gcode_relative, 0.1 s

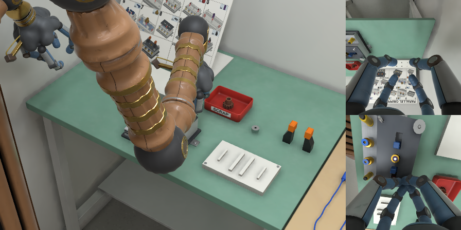R 563 -53 83, 1 2 -100, 90 -44 0, 0, tips 0 -16 178, 13 -9 177, 15 3 171, 1 2 170. L 379 305 220, 46 6 -88, -72 61 -33, 50, tips 0 35 179, 35 0 179, 0 -35 179, -34 0 179. Base. Camera -348 -800 1102, 56 50 -66, 67 -74 0

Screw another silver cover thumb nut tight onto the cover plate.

T1 G91 G1 X-0.9 Y2.3 Z1.7 A0.2 B0.1 C8.5 S0.0
T1 M100 (thumb) 0.0 2.4 -0.7
T1 M100 (index) -1.8 0.0 -0.7
T1 M100 (middle) 0.3 -2.1 -1.4
T1 M100 (ring) 2.0 -0.4 -0.9
T2 G91 G1 X0.4 Y-0.1 Z-0.1 A0.0 B0.0 C0.0 S49.1
